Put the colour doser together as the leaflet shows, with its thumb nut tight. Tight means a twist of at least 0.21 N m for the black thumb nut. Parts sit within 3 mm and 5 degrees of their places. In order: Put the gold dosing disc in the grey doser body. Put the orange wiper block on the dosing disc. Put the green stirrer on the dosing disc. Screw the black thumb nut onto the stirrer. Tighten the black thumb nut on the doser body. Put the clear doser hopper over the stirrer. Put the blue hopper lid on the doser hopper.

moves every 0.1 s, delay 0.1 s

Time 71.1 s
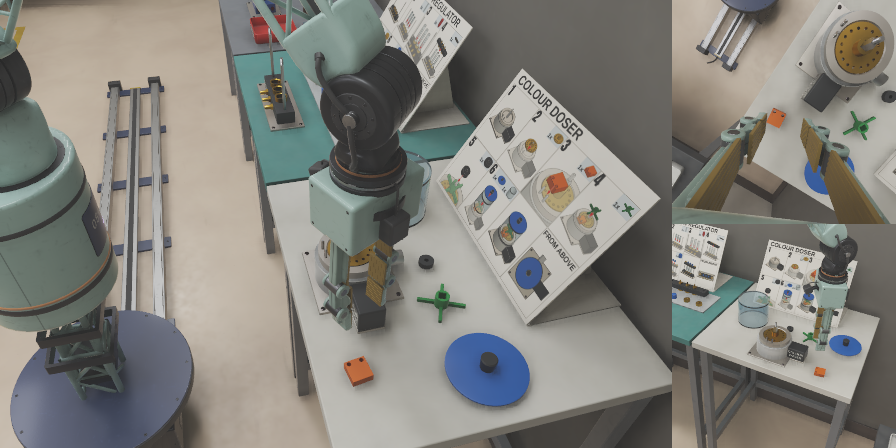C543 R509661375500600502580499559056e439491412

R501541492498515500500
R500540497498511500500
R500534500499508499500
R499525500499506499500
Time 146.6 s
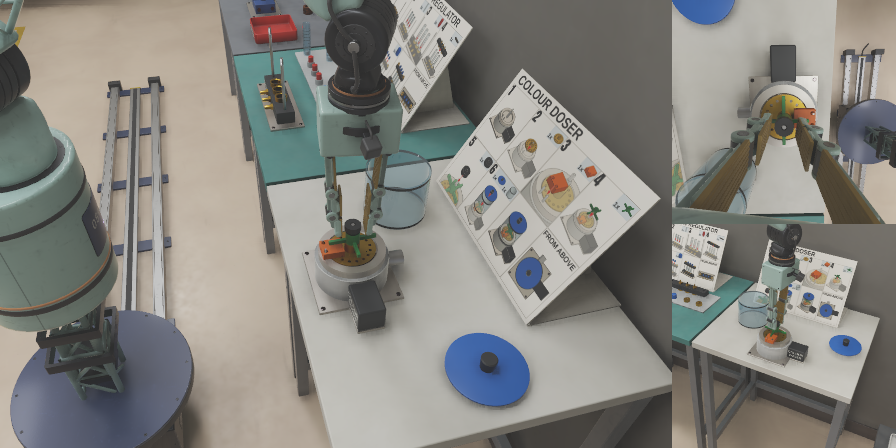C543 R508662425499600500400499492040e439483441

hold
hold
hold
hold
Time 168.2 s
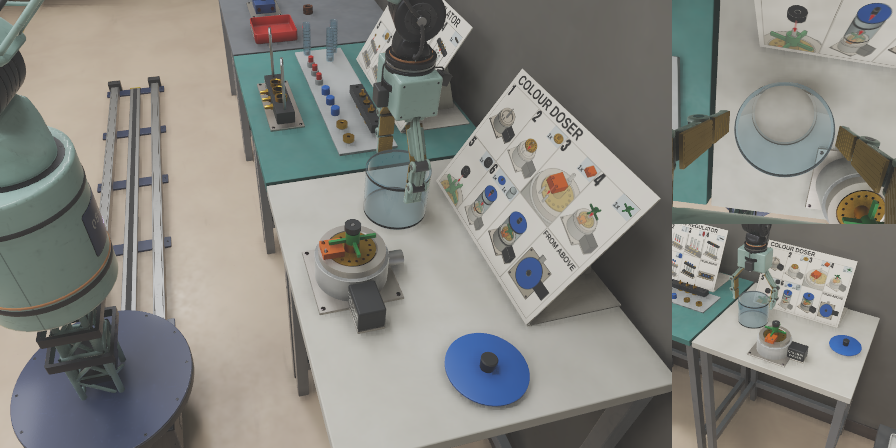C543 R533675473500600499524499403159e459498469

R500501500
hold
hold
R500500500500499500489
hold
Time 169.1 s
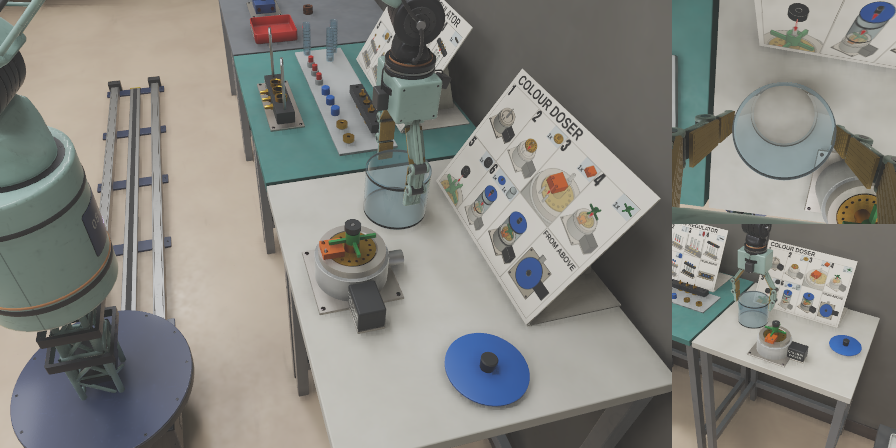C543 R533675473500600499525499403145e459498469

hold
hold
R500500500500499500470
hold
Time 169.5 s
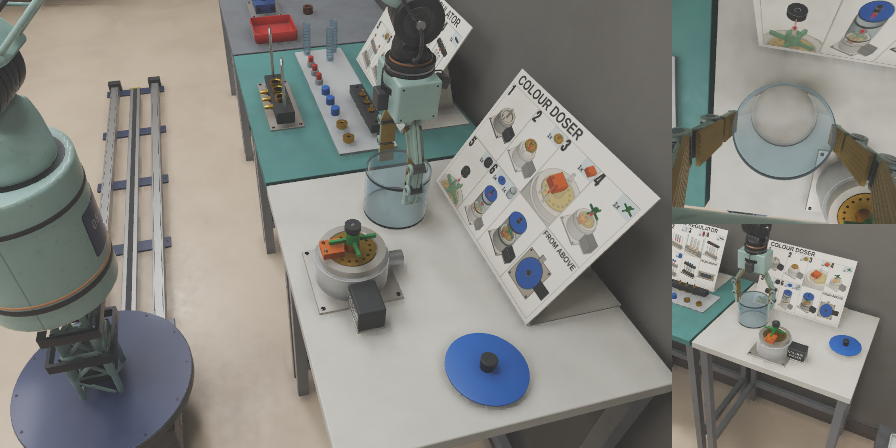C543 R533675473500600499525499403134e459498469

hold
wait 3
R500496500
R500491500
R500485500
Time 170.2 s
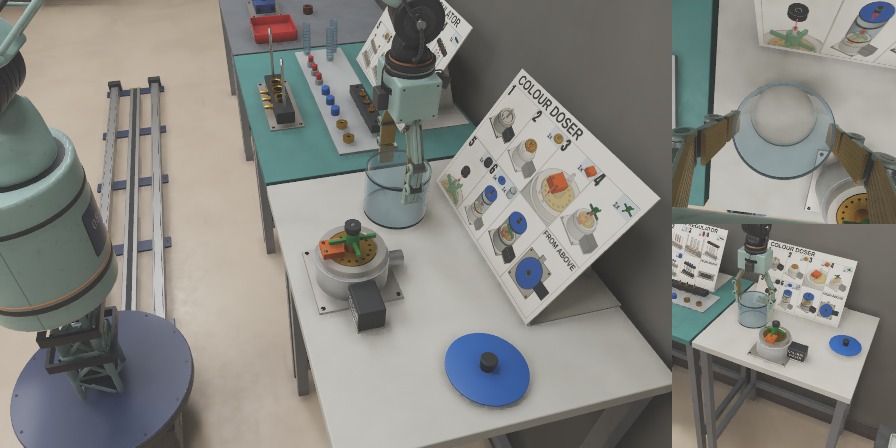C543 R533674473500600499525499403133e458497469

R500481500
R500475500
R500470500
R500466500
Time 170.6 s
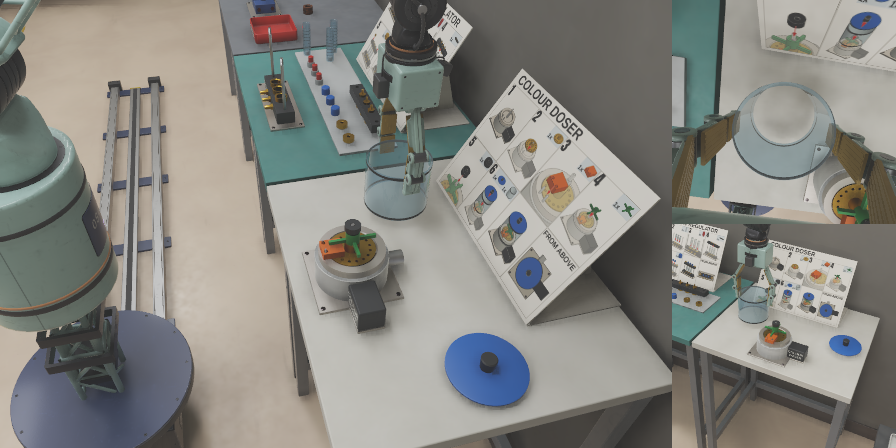C543 R532666473501600499525499403133e453492469

R500463501
R500461501
R501460500
R499461497
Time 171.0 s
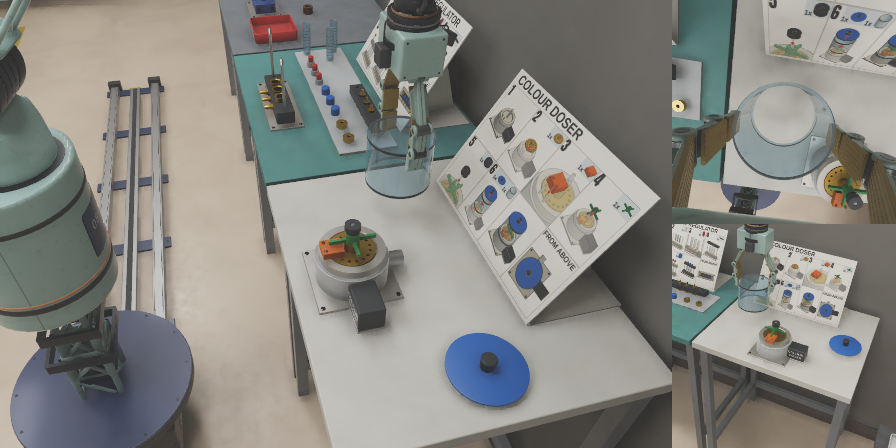C543 R532650473501600499525499403133e444485469

R497462494
R492468486
R488475477
R484486469
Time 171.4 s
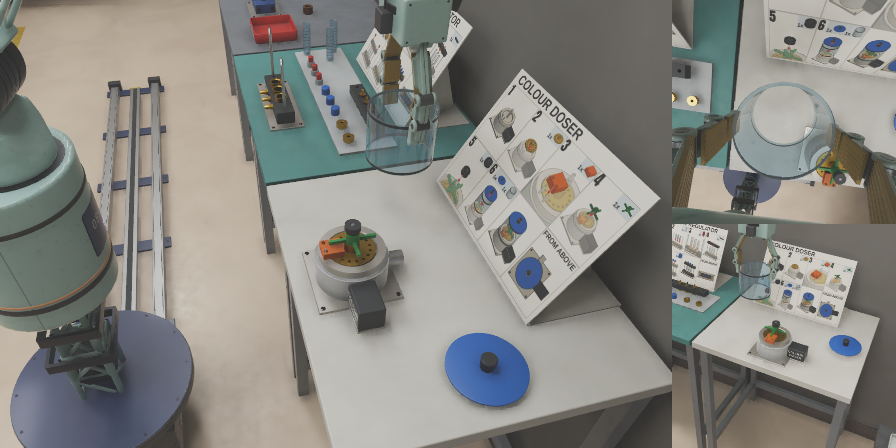C543 R530636469501600499525499403133e435479466

R483494466
R483499466
R483499465
R482499465
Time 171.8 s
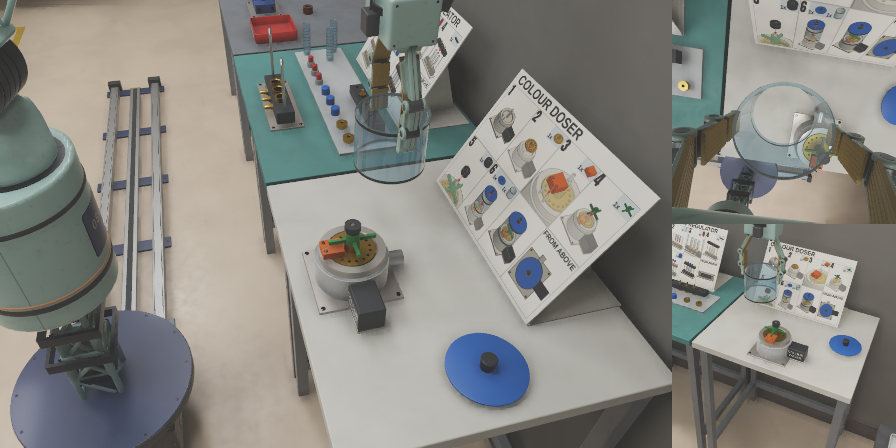C543 R524634455501600500525500403133e430475458

R482500465
R482500465
R482499465
R482501466
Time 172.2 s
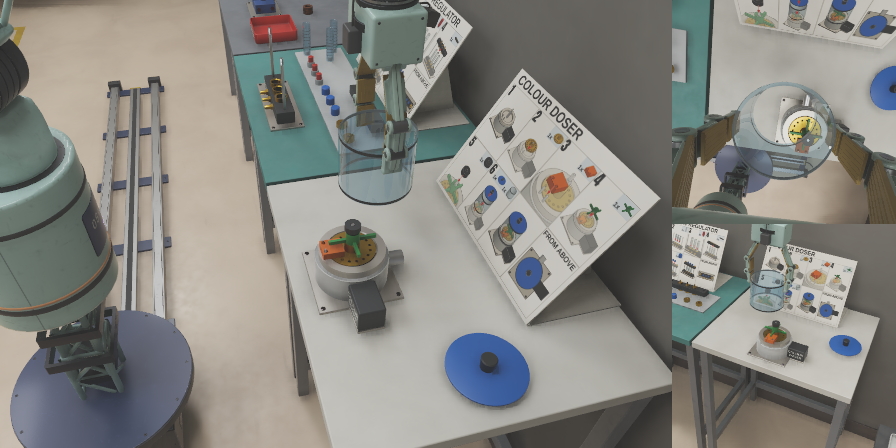C543 R516634441501600500525500403133e425473451

R483504467
R484512470
R486520475
R492526484
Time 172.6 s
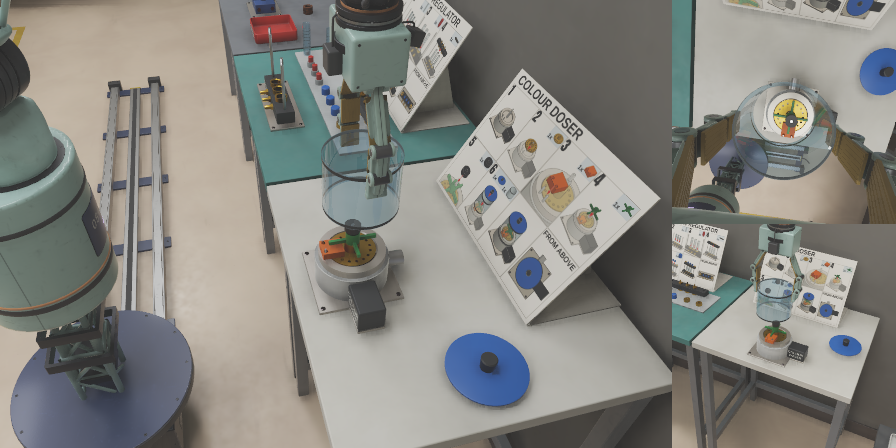C543 R509637427501600500525500403133e424473445

R497528493
R500525499
R500520501
R499514501
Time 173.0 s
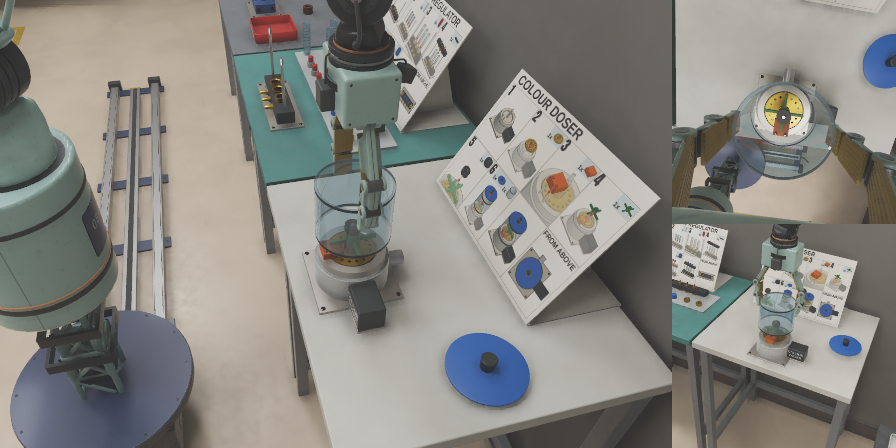C543 R508648424500600499525500403133e431477443

R499509501
R500504500
hold
hold
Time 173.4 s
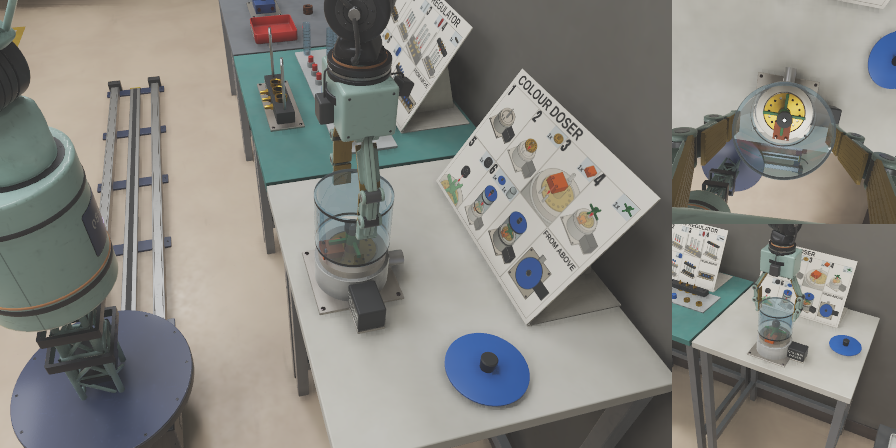C543 R508652425500600499525499403133e432478443

hold
R499500500
R499501500
R500502500
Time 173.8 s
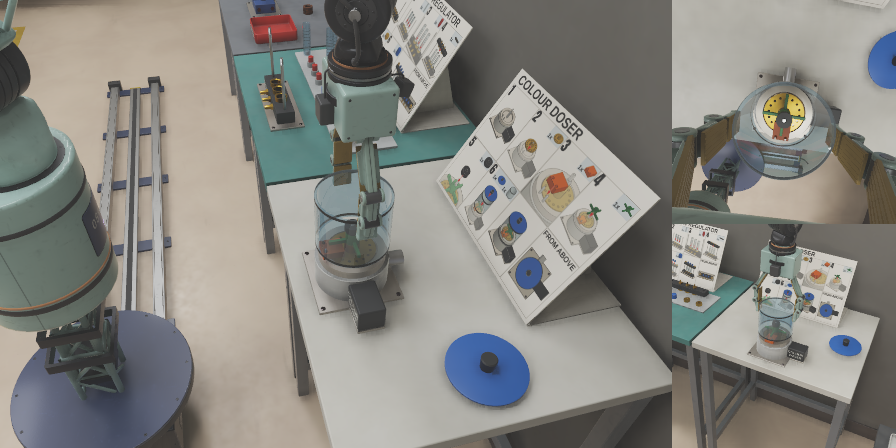C543 R508652424500600499525499403133e432478443

R500503499
R500504499
R499505500
R500504500
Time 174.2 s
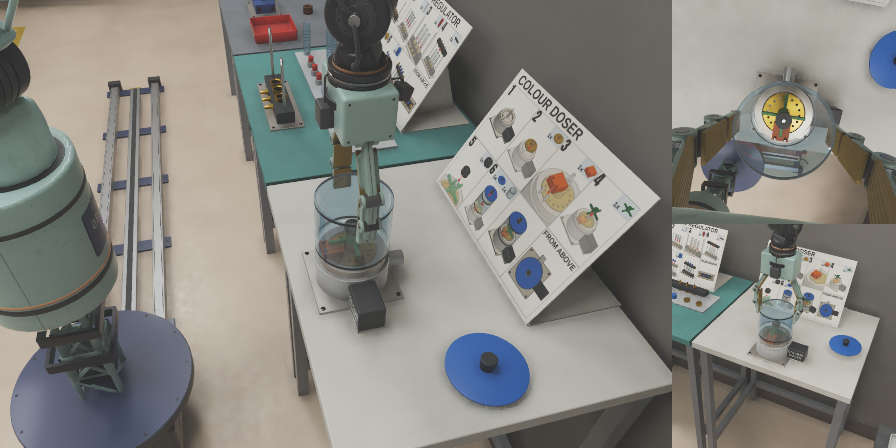C543 R508654424500600499525499403133e434479442

R500503500
R500502500
R500502500
hold
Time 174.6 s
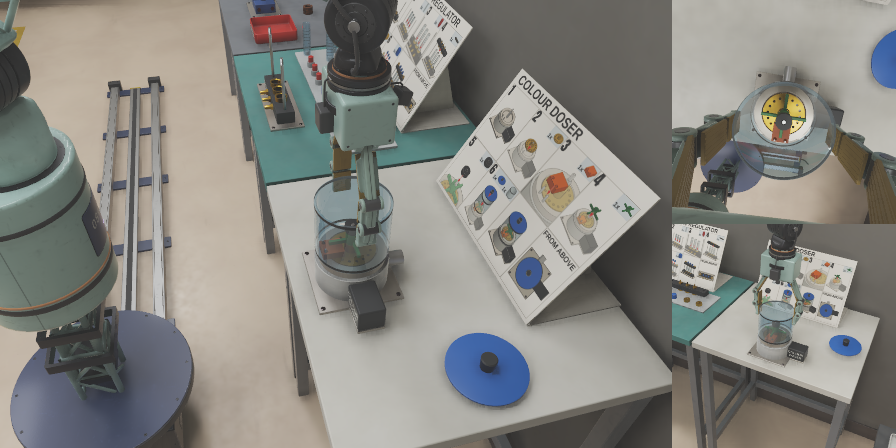C543 R508656424500600499525499403133e435480442

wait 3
R500500501
hold
hold
R500500500
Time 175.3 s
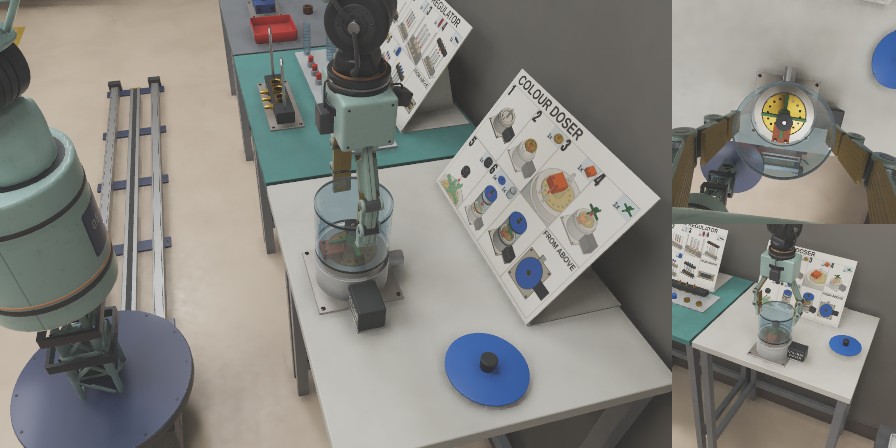C543 R508656424500600499525499403133e435480442

R500501500
R500502500
R500502500
R500502500
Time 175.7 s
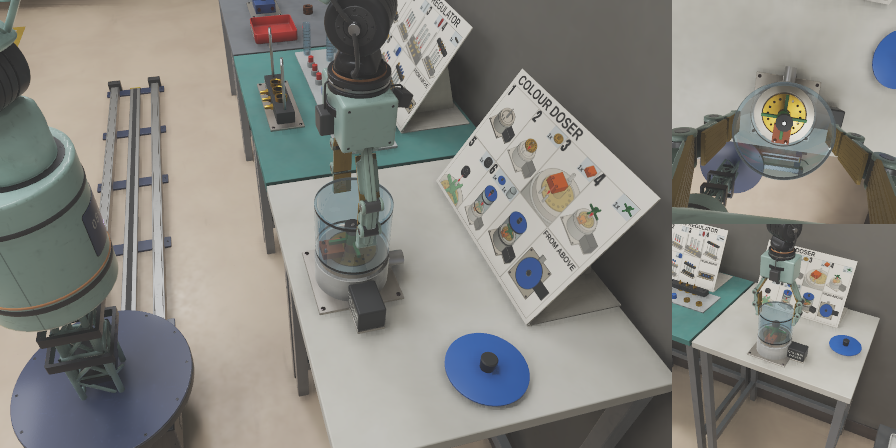C543 R508657424500600499525499403133e435480442

R500502500
R500503500
R500504500
R500505500
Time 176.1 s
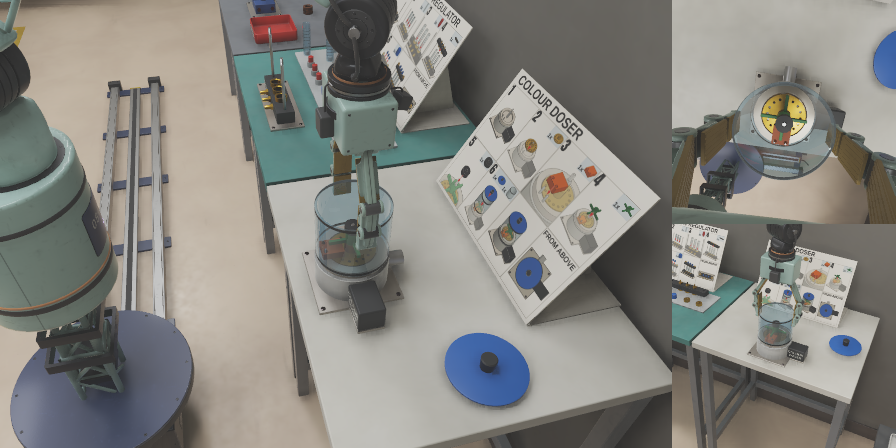C543 R508658424500600499525499403133e436481442

R500504500
R500503500
R500502500
R500501500
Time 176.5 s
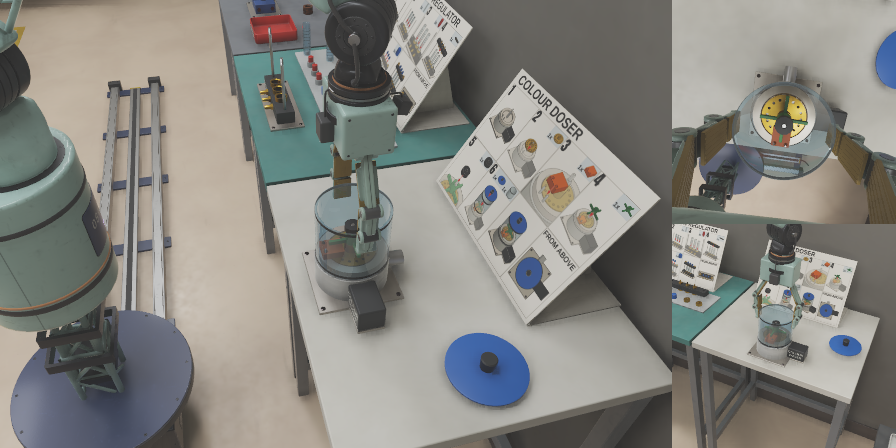C543 R508660424500600499525499403133e437482441

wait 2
R500500500
R500501500
hold
R500502500
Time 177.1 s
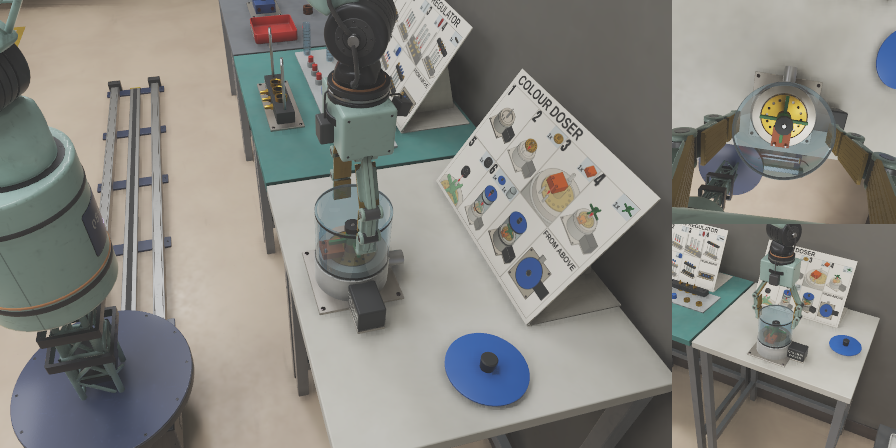C543 R508660424500600499525499403133e438482441

R500503500
hold
hold
hold
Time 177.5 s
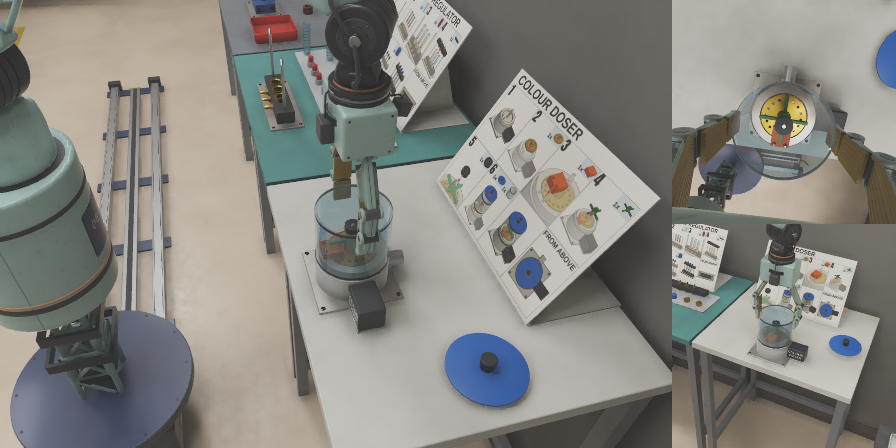C543 R508660424500600499525499403133e438482442

R500501500
R500500500501500500525
hold
hold
hold
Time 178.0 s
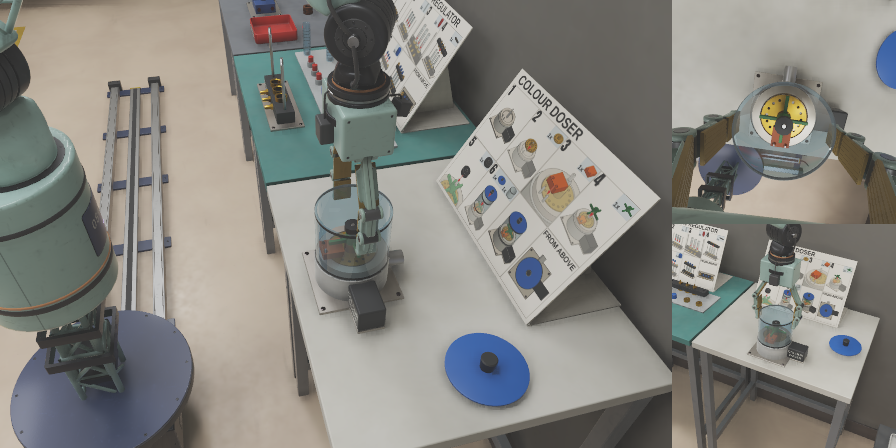C543 R508660424500600499525499403145e438482441

hold
hold
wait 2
R500493500
R500486500
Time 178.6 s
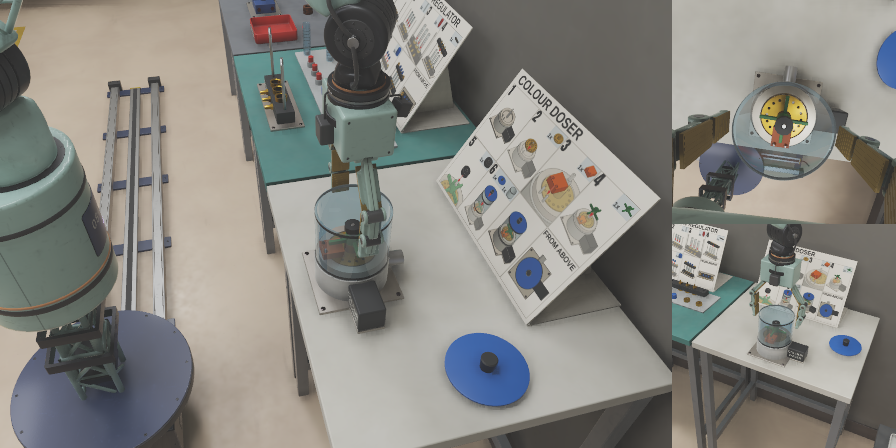C543 R508660424500600500525500403159e437482441

R500476500
R501471500500500500495
R504463496
R508461491500500500481
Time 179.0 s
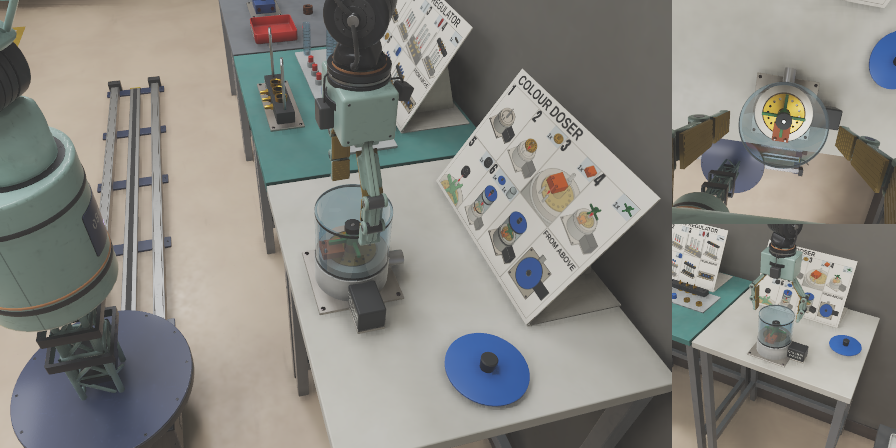C543 R508650424501600500525499403155e430476443

R519471480
R529486472500500501480
R535500466
R535505466500501501480
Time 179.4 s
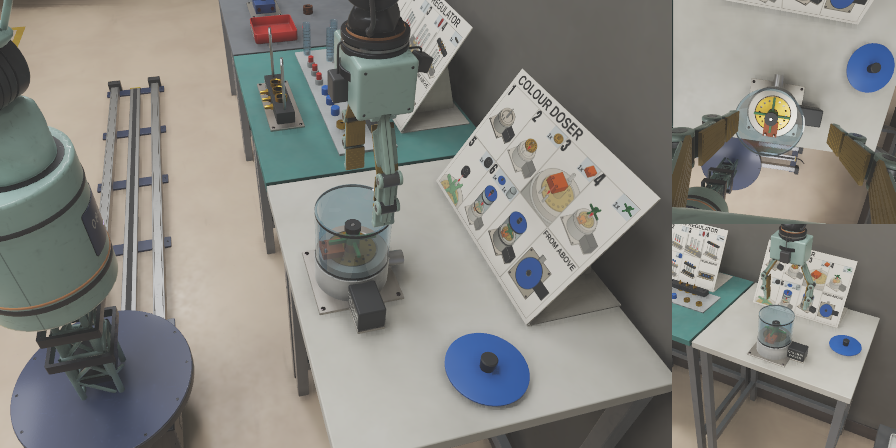C543 R517640416501600500525500403125e432479438

R535505466
R536506465499500499480
R536506465
R536506465499500498479
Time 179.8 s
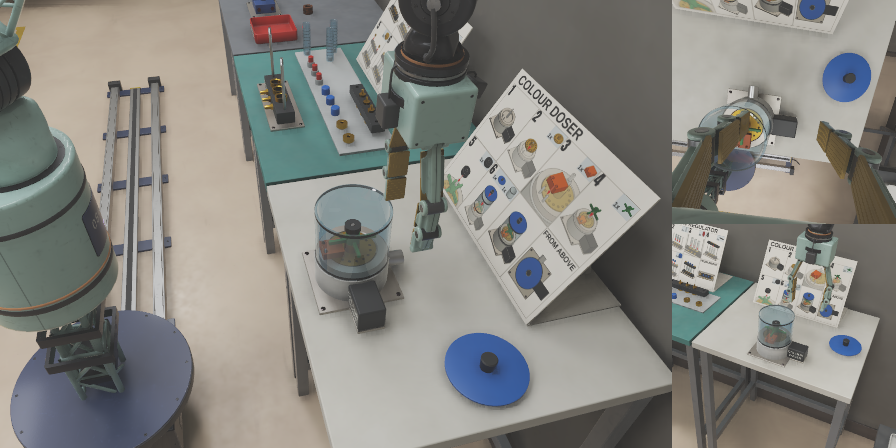C543 R531641402499600501525501403097e443488430

R535507465
R535507465499500498479
R535507465
R535508465498500498482
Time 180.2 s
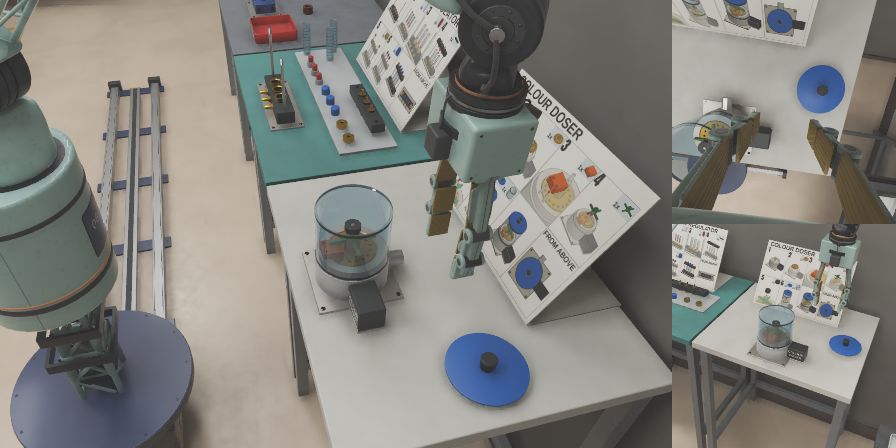C543 R546643388499600501525501403067e453500421

R532514468
R529523472498500499493
R521535479
R513544488499500498500
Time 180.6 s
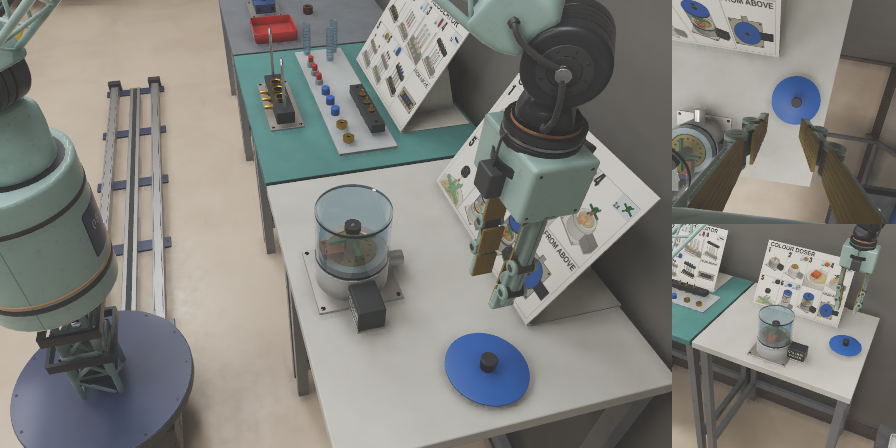C543 R558650375498600501525501403050e463514414

R506549494
R504548497
R502543498
R501536499499500498497
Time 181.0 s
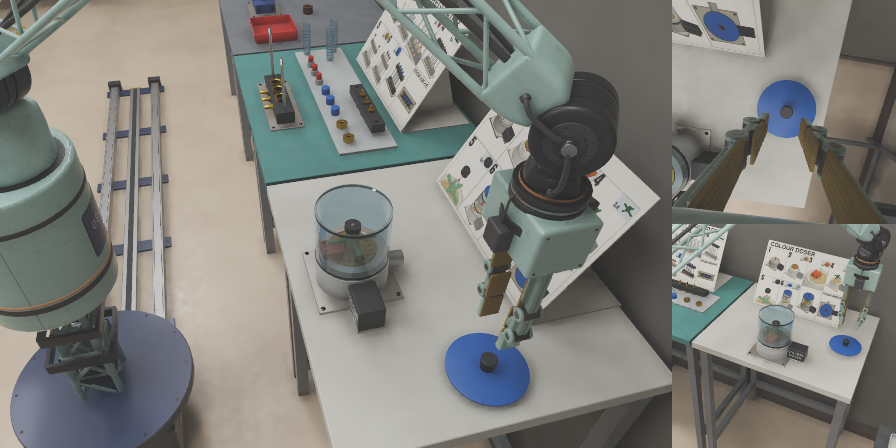C543 R561669373499600501525501403050e470524411

R501527499
R501519500499500499500
R500510500
R500503500
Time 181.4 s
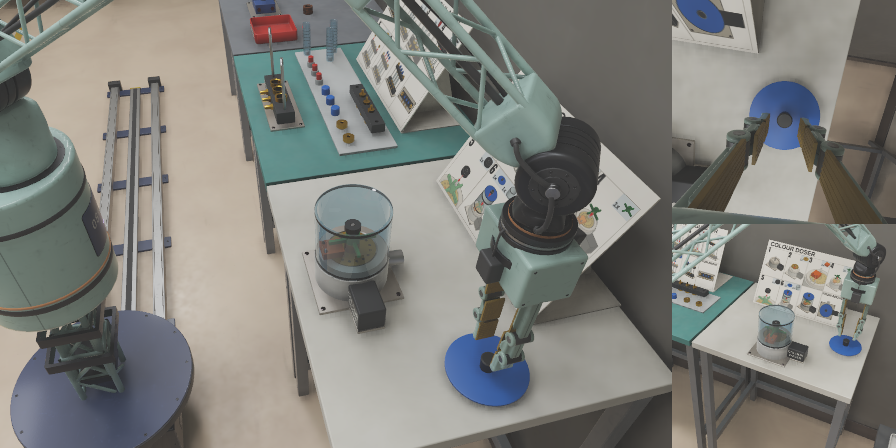C543 R561679372500600500525500403047e472528410

hold
hold
hold
hold
R500503500
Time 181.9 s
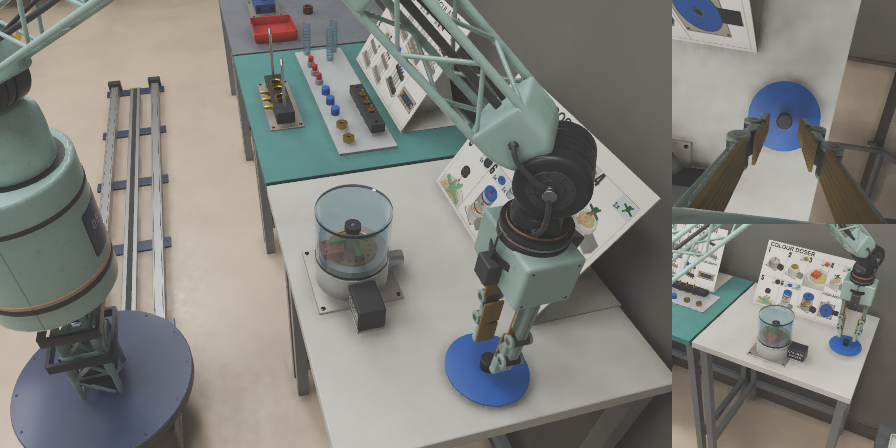C543 R561680372501600499525499403047e472527410

R500506500500500500497
R501510500
R501512500500500500496
R501514501
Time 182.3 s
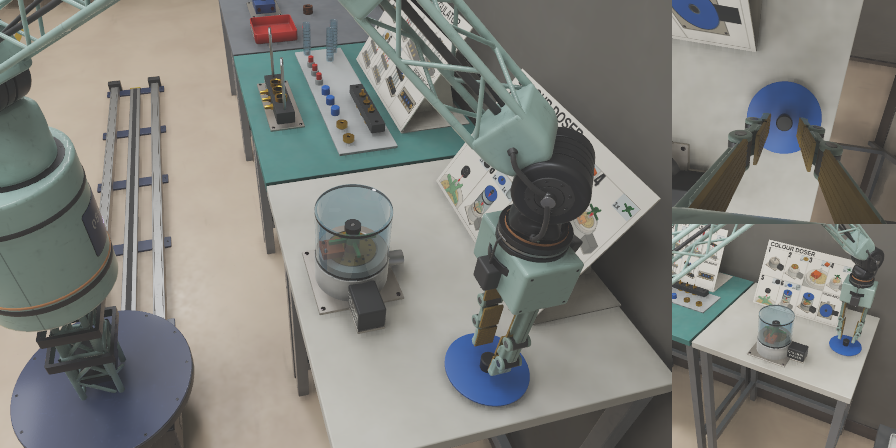C543 R562683372500600500525499403043e473530410

R500515501
R500512501
R500508500
R500503500
